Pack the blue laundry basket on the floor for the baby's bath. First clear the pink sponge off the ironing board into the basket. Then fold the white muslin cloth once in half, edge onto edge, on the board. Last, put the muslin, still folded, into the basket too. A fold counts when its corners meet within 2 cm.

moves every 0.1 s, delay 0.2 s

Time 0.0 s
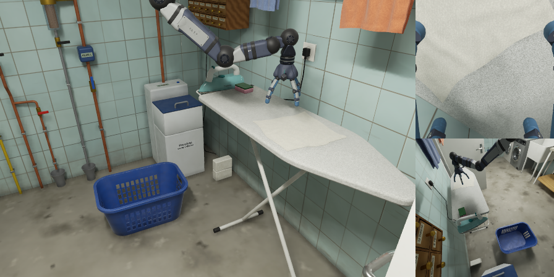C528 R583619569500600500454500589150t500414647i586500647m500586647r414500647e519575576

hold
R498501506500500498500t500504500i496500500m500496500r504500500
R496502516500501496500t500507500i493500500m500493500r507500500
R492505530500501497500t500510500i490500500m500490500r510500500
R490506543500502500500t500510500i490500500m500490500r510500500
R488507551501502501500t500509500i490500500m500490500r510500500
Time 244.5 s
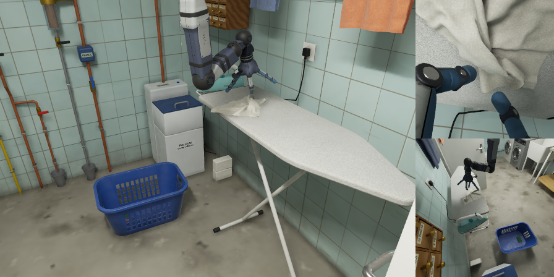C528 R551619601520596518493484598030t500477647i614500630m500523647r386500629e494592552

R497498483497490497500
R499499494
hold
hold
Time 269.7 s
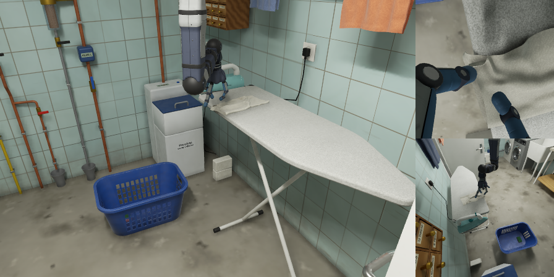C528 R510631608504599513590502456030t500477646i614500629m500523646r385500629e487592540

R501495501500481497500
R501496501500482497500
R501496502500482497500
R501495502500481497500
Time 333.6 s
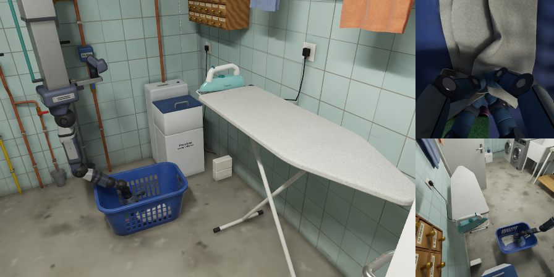C528 R375852650527596507465517408000t500491647i512499648m500507650r490502648e305752632

R499503499
hold
hold
hold
hold
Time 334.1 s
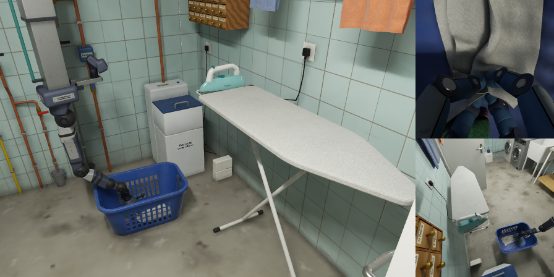C528 R374855649527596506465516408000t500491647i512499648m500507650r490502648e307752633

hold
Rt500509494i483501490m500481487r518498489
Rt500484501i510501499m500510498r490498499
R500501500t500460502i540501501m500544500r464498501
Rt500449500i550501500m500550499r450499499
Ri542500499m500546498r456499499
Rt500481497i522500497
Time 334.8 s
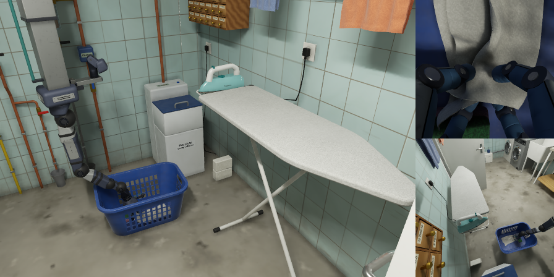C528 R374855649527596506465516408066t500456649i542500649m500538650r463500649e307752633

Rt500494499i508500498r489500498
hold
hold
hold
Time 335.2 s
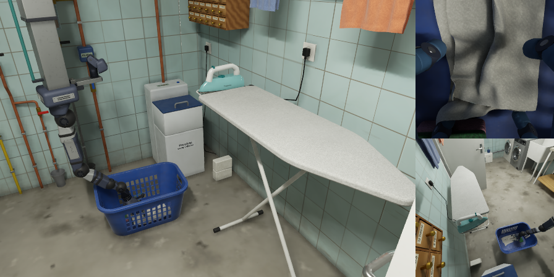C528 R374855649527596506465516408110t500437647i563500646m500563647r438500647e307752633

R500501500
hold
R500497500
R499491500
R498487500
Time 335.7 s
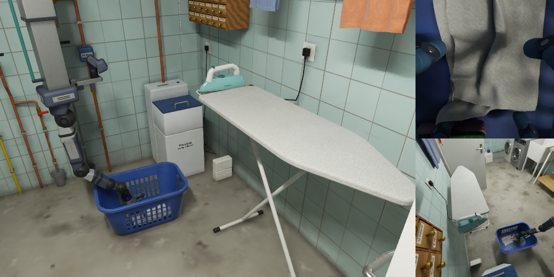C528 R374854649527596506465516408110t500437647i563500646m500563647r437500647e307752633

R498486499
R499486499
R500485500
R500482500
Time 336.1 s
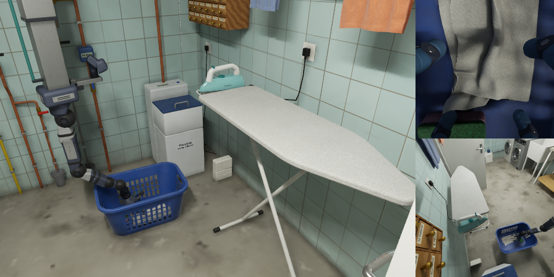C528 R373849649527596506465516408110t500437647i563500646m500563647r437500647e303752632

R500477500
R500472500
R502466501
R506464504
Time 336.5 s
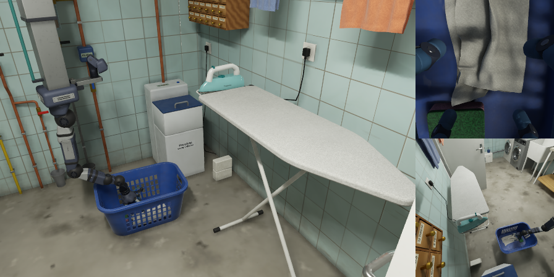C528 R373841649527596506465516408110t500437647i563500646m500563647r437500647e298752631

R511465507501500501500
R519466513
R528467518501500500500
R534470523
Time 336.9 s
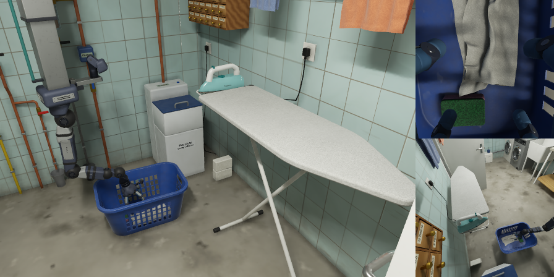C528 R376826651526596507465516408110t500437647i563500646m500563647r437500647e296751630

R537472526502500500500
R538473527
R538473526501499500500
R537473527501499500500
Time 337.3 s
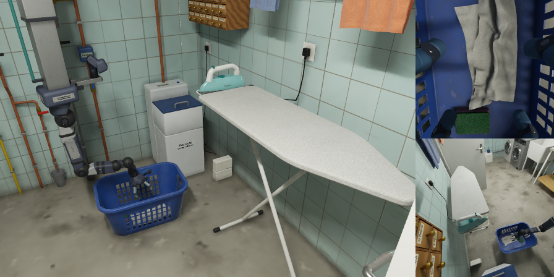C528 R393811662527596509465518408110t500437647i563500646m500563647r437500647e312751635

R537473527
R529479521501500499500
R515490511
R501498502
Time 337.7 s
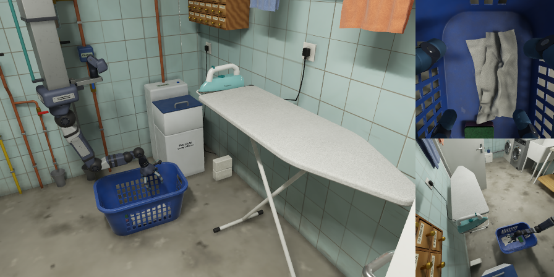C528 R407801672527596511466520408110t500437647i563500646m500563647r437500647e326749641

hold
R499500500500500500500
R495507498500500501500t500506500i496500500m500497500r504500500
R484518494499500503500t500509500i492500500m500493500r507500500
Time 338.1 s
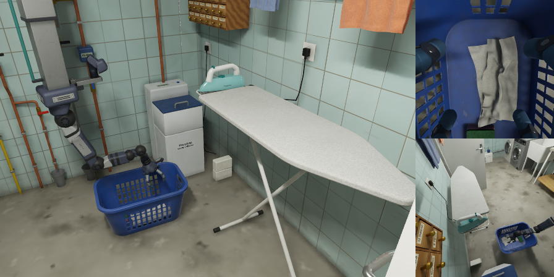C528 R408800674527596511466520408110t500437647i563500646m500563647r437500647e329748642

R473527490498500505500t500511500i489500500m500490500r510500500
R471529489498500506500t500508500i489500500m500489500r511500500
R472529489498500506500t500505500i489500500m500489500r512500500
R473529489498500505500t500505500i489500500m500489500r512500500
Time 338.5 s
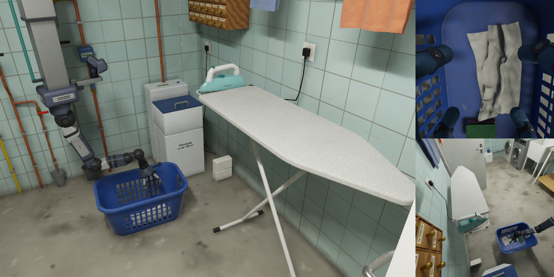C528 R399810670521597508465516408090t500448647i553500646m500554647r447500646e323749640

R472529489498500505500t500507500i488500500m500488500r512500500
R472529490498500505500t500509500i488500500m500488500r512500500
R472529490498500506500t500510500i490500500m500489500r506500500
R473529489498500505500t500511500i495500500m500495500r505500500
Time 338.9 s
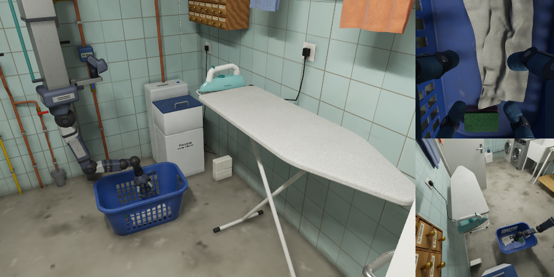C528 R388821666515599506464511407072t500454647i541500646m500542647r459500647e318751638

R473528489498500505500t500505500i497500500m500496500r504500500
R472529489498500506500t500501500i499500500r501500500
R473529490498500505500t500504499i493500499m500492498r507500499
R473529490498500505500t500502500i499500500m500499500r501500500
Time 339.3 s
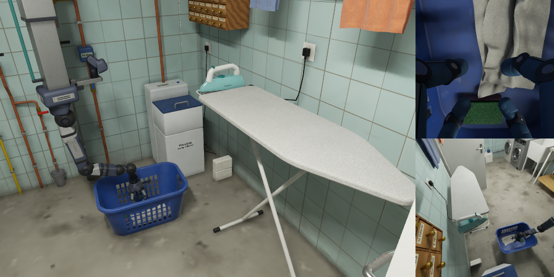C528 R376833661507600503463505407053t500465647i534500646m500534647r466500647e313751636

R478522492498500504500t500504499i495500499m500495499r505500499
R489510496t500500501i502500500m500503500r498500500
Rm500502500
Ri503500501
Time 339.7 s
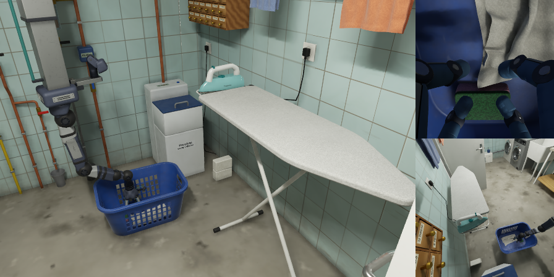C528 R366844657500600500463500407046t500468646i530500646m500530646r469500646e311752635

hold
R500507501t500500499
R501519503500499500500
R502527505500498500500
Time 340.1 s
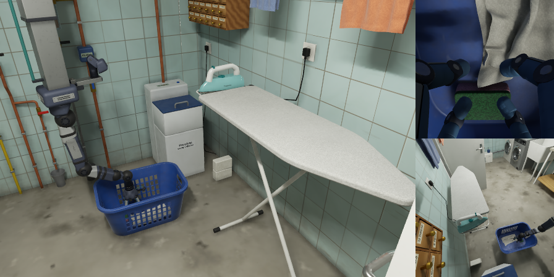C528 R366845658500600500463500407049t500467647i533500647m500532646r467500646e311752635

R501527505500497500500
R498521503
R493513499
R490506496
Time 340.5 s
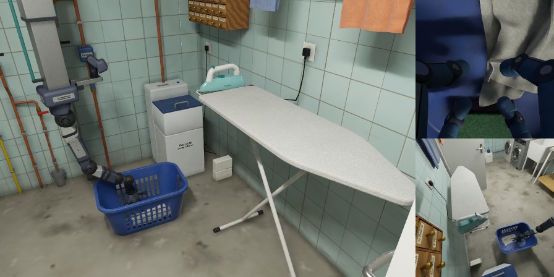C528 R366855659500600500466500406049t500467646i533500647m500532646r467500646e317751638

R488502494
R489500494
R489500494
R491498495
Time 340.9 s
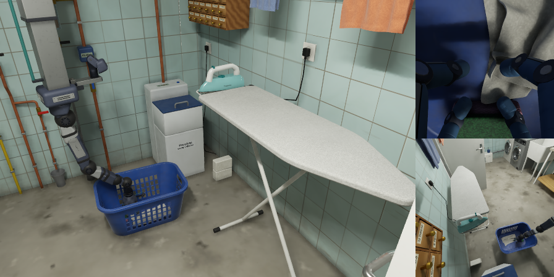C528 R362857657500600500466500406049t500467646i533500647m500532646r467500646e315751637

R494495496
R501490498
R508486499
R515483500
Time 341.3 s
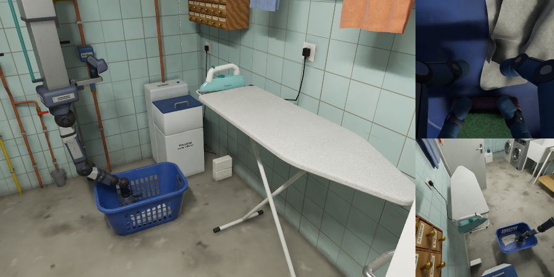C528 R359855656500600500466500406049t500467646i533500647m500532646r467500646e310752635

R521482499
R519485498
R511493499
hold
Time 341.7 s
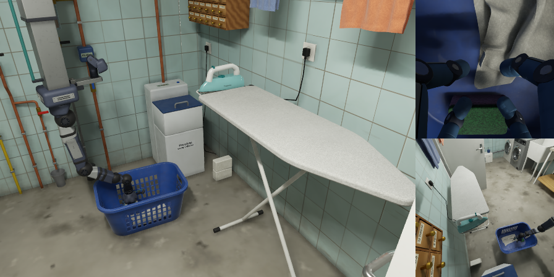C528 R367848655500600500466500406049t500467646i533500647m500532646r467500646e312751635

hold
hold
hold
R502503499t500501501i498500500m500500501r501500501
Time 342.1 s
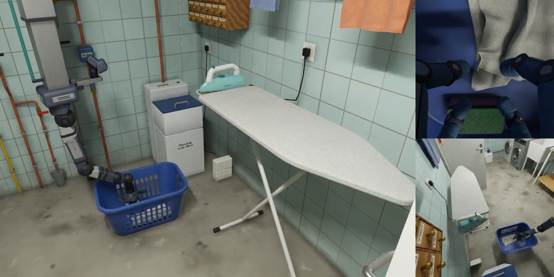C528 R367848655500600500466500406049t500467646i533500647m500532646r467500646e313751635

R503507499t500504501i494500500m500496501r504500501
R505509499t500508500i491500500m500492500r508500500
R506509498t500510500i489500500m500489500r511500500
R505509498t500511500i489500500m500489500r512500500
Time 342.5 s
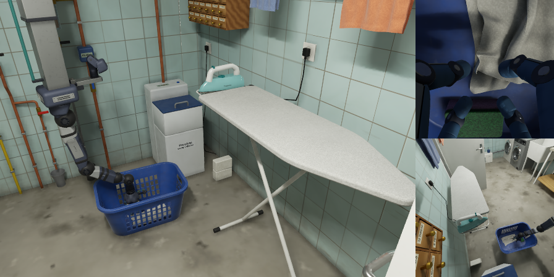C528 R368850655500600500466500406042t500471647i528500647m500529647r470500647e315751636

R505508498t500511500i494500500m500489500r512500500
R504509499t500506500i494500500m500494500r506500500
R504509499t500502499i497500499m500497499r503500499
R502508499t500505497i491500496m500492496r508500496
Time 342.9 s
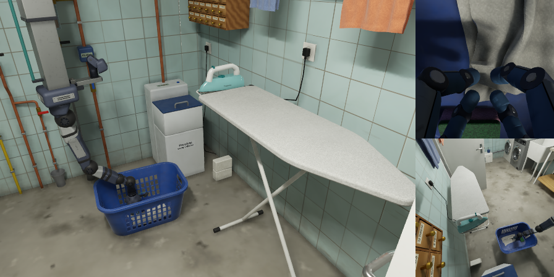C528 R370853654500600500466500406019t500483647i519500647m500518647r482500647e319750637

R501508500t500501500i497500500m500498500r502500500
R500509500i499500501
R501508500
R501508500
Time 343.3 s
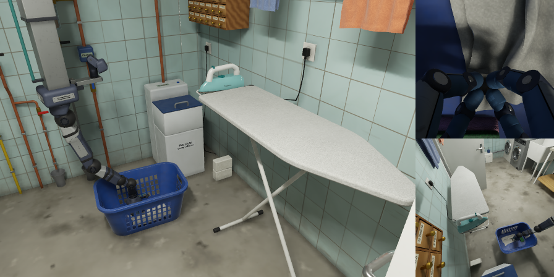C528 R371857654500600500466500406012t500486646i514500646m500514646r486500646e324749638

R500508500
hold
hold
hold
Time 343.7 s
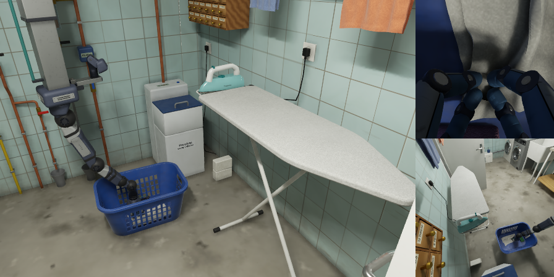C528 R371860654500600500466500406014t500485647i515500647m500515647r485500647e329748640

hold
R499502500
Rr499500500
hold
hold
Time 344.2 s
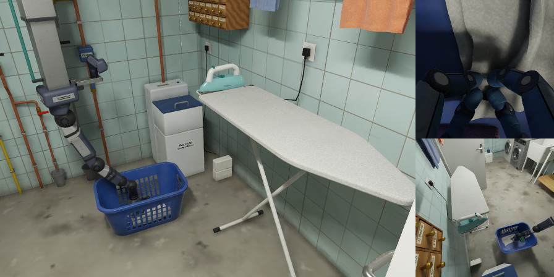C528 R372861654500600500466500406013t500485646i515500647m500515647r485500647e329748640

R495502499r499499500
R492502498i501500500
R489502498t500499500
R488502498m500501500
R488501498t500498501
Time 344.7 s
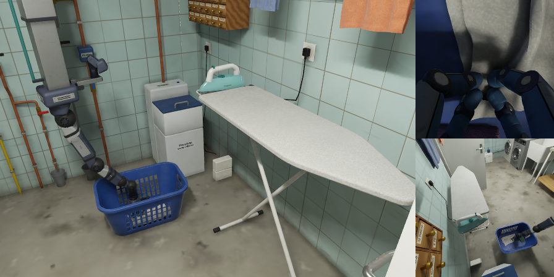C528 R371861654501600500466500406013t500486646i515500647m500514647r485500646e327748640

R489501498
hold
Rm500501500r499501501
hold
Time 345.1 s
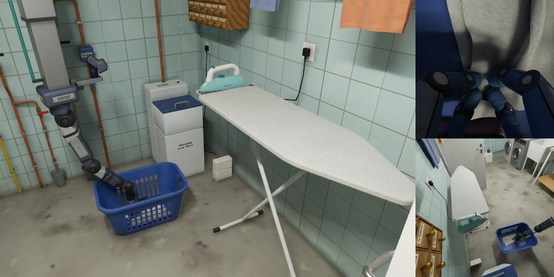C528 R367861653500600500466500406014t500485646i515500647m500515646r485499646e323750638

hold
R502502501
R507501502
R511501503
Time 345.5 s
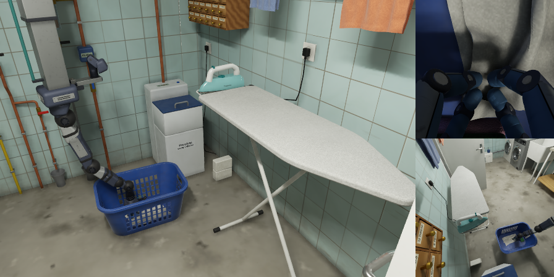C528 R367861653500600500466500406014t500485646i515500647m500515646r485500646e323750639

R512501503m500500501
R511501503
R509499502
R507495501
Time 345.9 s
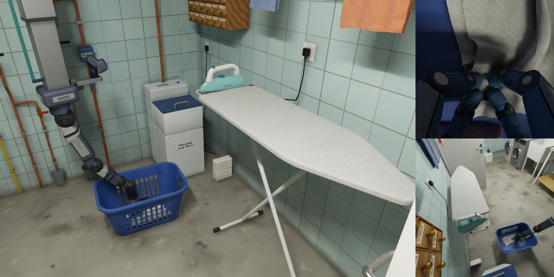C528 R371861655500600500466500406014t500486646i515500646m500515647r485501647e329748641

R505489500t500498501
R506482496t500501500r500499500
R510477491
R514474489m500500499
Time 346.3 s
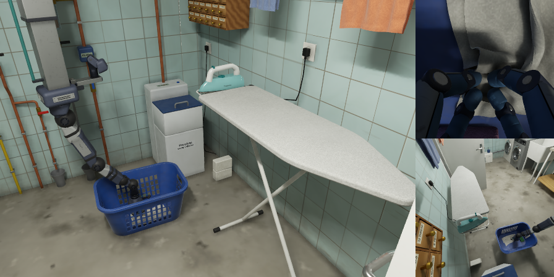C528 R374858655500600500466500406016t500484647i515500647m500515647r484500647e328748640

R516474489
R510484493
hold
hold
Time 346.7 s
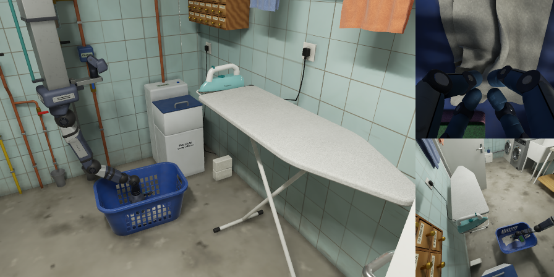C528 R379848651500600500466500406014t500485647i515500647m500515646r484500647e323750637

R500500501
hold
hold
Rt500491498i507500500m500507500r493500500
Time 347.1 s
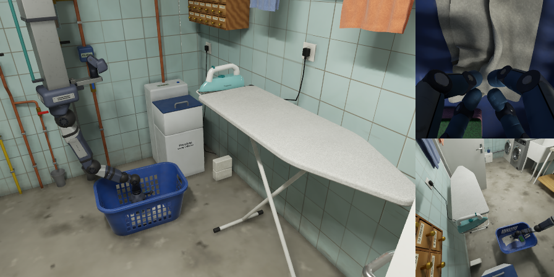C528 R380846650500600500466500406014t500485647i515500647m500515646r484500647e323750637

Rt500487501m500508501
Rt500476506i507500500m500515505
Rt500476505i508500500m500515505r493500500
Rt500475503i508500500m500515504r492500500
Rt500475500i509500501m500516503r492500500
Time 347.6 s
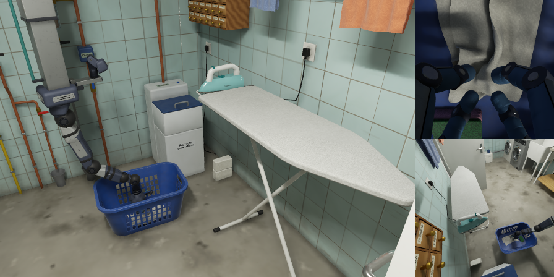C528 R380846650500600500466500406036t500471649i521500647m500524648r479500647e323750637

Rt500475498i510500501m500516502r491500500
Rt500475496i510500501m500516501r490500501
Rt500475494i510500501m500516500r489500501
Rt500476491i510500500m500516499r489500500
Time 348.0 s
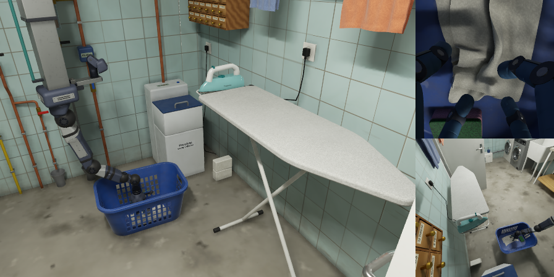C528 R380846650500600500466500406095t500434651i533500647m500545653r468500647e323750637

Rt500478491i510500500m500516499r490500500
Rt500484492i510500499m500516497r490500499
Rt500490495i510500499m500516496r489500499
R501505501t500492495i509500499m500516495r491500499
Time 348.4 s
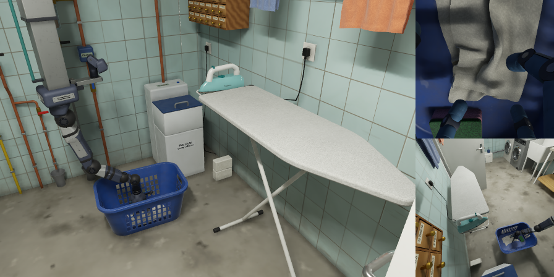C528 R380846650500600500466500406144t500404641i545500648m500565652r456500647e323750637

R502511501t500494497m500516495
R503514502t500495497m500516494
R503514502t500496497m500515493
R502513502t500496497m500515492
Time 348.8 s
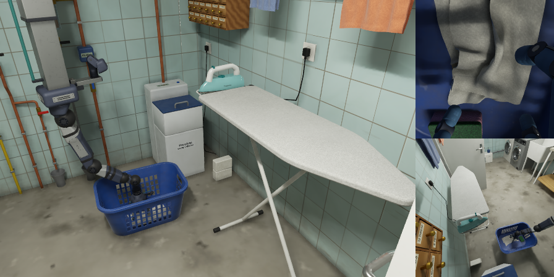C528 R380849651500600500466500406150t500395636i554500647m500581648r447500646e326749637

R502512501t500498498m500515492
R501507500t500499500m500512493
R501502500t500501501
hold
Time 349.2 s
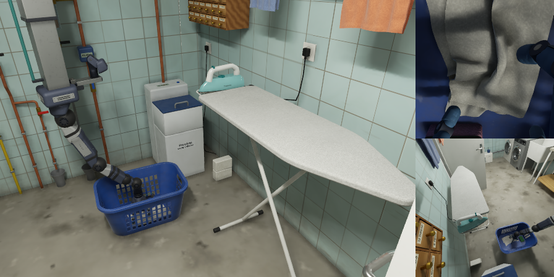C528 R381855651500600500466500406150t500390632i555500647m500602638r446500646e334746640

hold
R500501500t500501500m500501499
R500504500t500501500e500504500
R500509500t500502500e500510500
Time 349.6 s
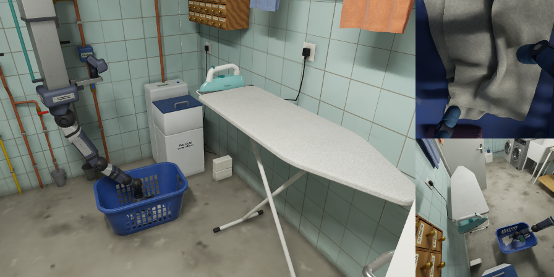C528 R381855651500600500466500406150t500391633i555500647m500607635r446500646e334746640

R500511500e499513500
R500507500e499508500
Re500503500
Rt500500501
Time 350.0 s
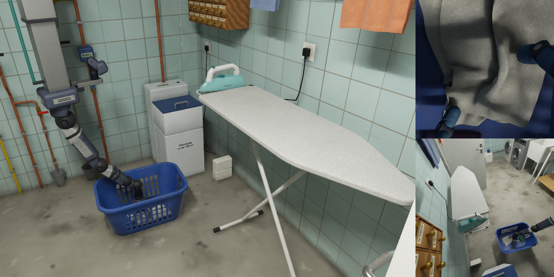C528 R381858651500600500466500406150t500393634i555500647m500607634r446500646e334749640

Rt500501501
Rt500500501
Rt500499500
R501503500
R501507500
R501506500
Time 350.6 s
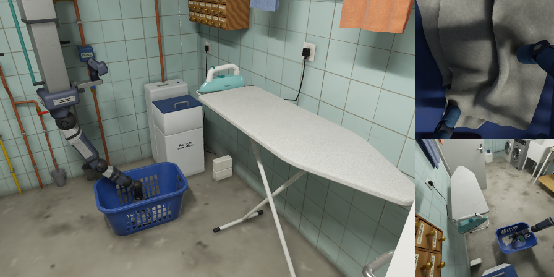C528 R381859651500600500466500406150t500393634i555500647m500607634r446500646e334750640

hold
hold
hold
Rr492500501
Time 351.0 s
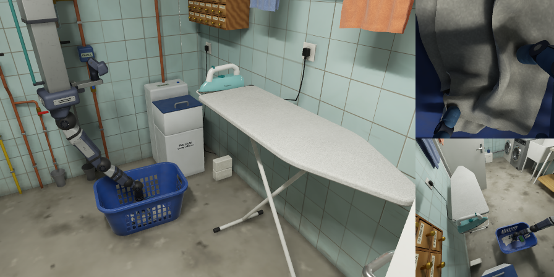C528 R382861651500600500466500406150t500392634i555500647m500607634r445500646e338748641

Rr493500501
Rr493500501
Rr494500501
Rr494500501
Rr494500501
Rr494500501
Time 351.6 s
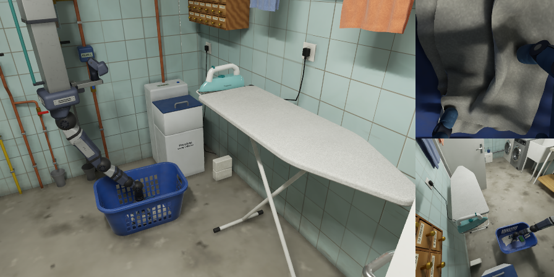C528 R382860651500600500466500406150t500392634i555500646m500607634r439500647e338748640

Rr494500500
Rr494500500
Rr494500500
hold
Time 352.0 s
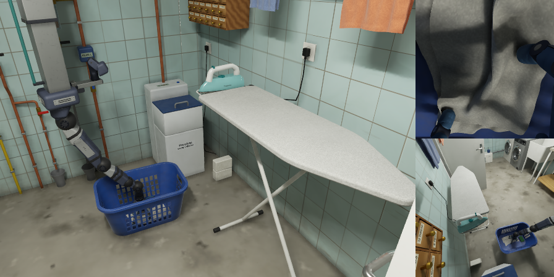C528 R382860651500600500466500406150t500392634i555500646m500607634r432500648e338748640

Rt500501500r495500500
Rr495500500
Rr495500500
Rr495500500
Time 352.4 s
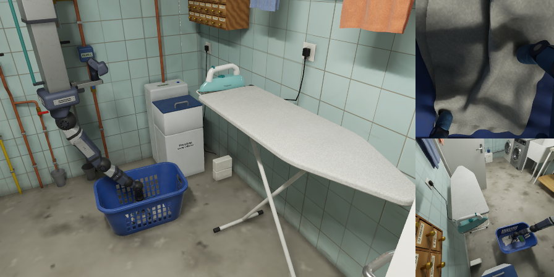C528 R382860651500600500466500406150t500393634i555500647m500607634r428500648e338748640

Rr495500500
Rr494500499
Rr494500499
Rr494500499
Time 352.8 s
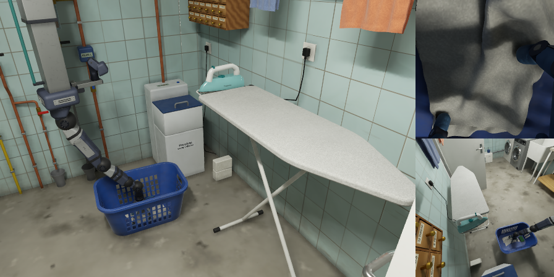C528 R382861651500600500466500406150t500393634i554500647m500607634r422500648e338748640

Rr494500499
Rr495500499
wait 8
R499493500
R500485500
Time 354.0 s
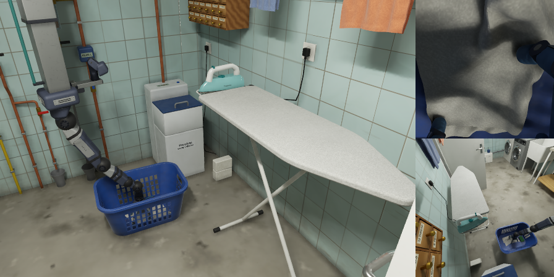C528 R382861651500600500466500406150t500393634i554500646m500607634r415500647e338748641

R501481501
R504479504
R510475509
R514472512
